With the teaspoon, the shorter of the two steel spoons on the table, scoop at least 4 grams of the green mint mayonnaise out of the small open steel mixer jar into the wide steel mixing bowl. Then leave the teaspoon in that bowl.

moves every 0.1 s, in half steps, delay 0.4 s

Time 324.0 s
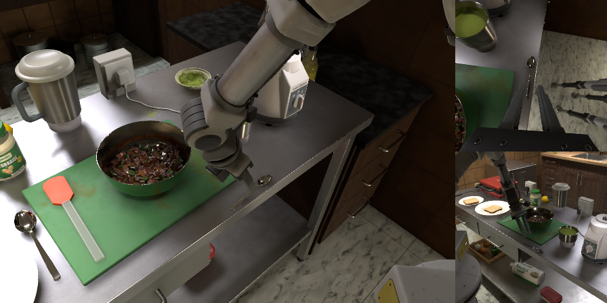C544 R513637372537587531568497427026e542515331

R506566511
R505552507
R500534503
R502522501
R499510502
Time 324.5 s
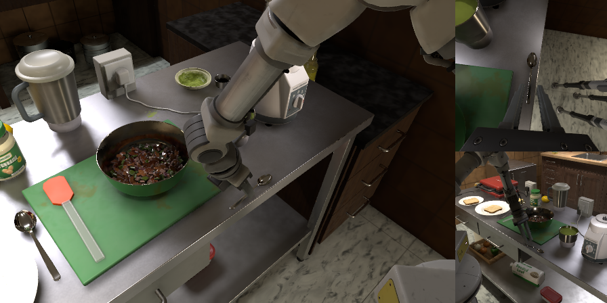C544 R514648374538587531568497426026e539522334

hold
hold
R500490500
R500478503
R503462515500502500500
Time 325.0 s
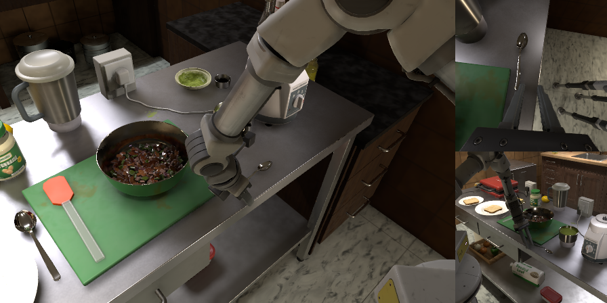C544 R514654375538587531568497426026e536528335

R507458532
R512470553
R515486566500502500500
R513498559
R509500545
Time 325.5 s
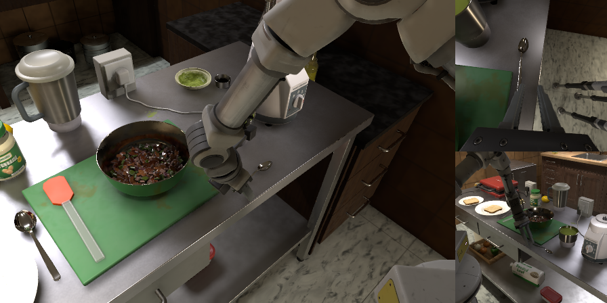C544 R514650376538587531567497426026e537525335

R505500522
R503500508500500500500
hold
hold
hold
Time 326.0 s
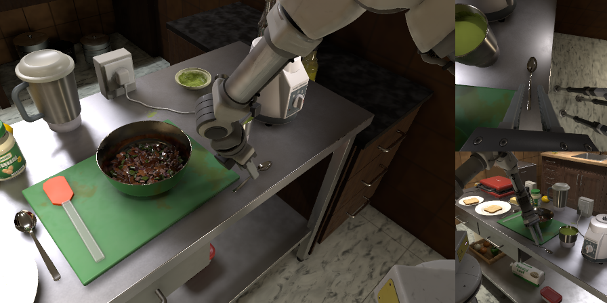C544 R517647389538587530566497425026e542525341

R500504500494500495490
R502506501488500487500
R503514503479502479500
R504518501473502474500
R506524500477502478500
